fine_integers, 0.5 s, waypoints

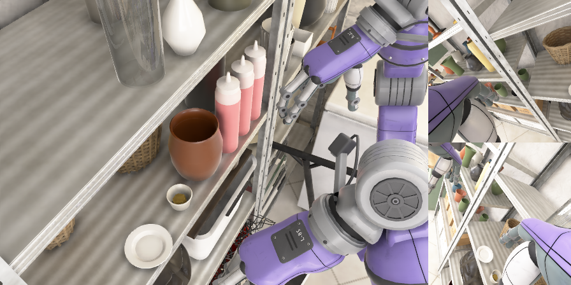R 245 -272 1581, 4 1 -100, 100 -3 4, 96, tips 15 -12 123, 23 106 124, 6 106 125, -10 40 66. L 418 -48 1529, 0 0 -100, -100 0 0, 96, tips 15 12 123, 21 -106 124, 4 -106 125, -13 -107 122. Camera 529 129 2024, -16 -64 -75, -97 26 -1
24549,-27152,158056,22433,21715,558,9600,1503,-1229,12298,2322,10554,12429,588,10614,12531,-1018,4007,6612,41750,-4815,152927,22211,-22206,0,9600,1502,1200,12308,2110,-10565,12424,397,-10619,12530,-1254,-10690,12154

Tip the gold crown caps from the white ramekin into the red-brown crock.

32276,-36004,147196,23603,16125,6824,9600,1493,-1193,12310,2262,10562,12425,544,10616,12531,-1015,3944,6670,41731,-4894,152929,22219,-22208,-2,9600,1502,1200,12308,2110,-10565,12424,397,-10619,12530,-1254,-10690,12154
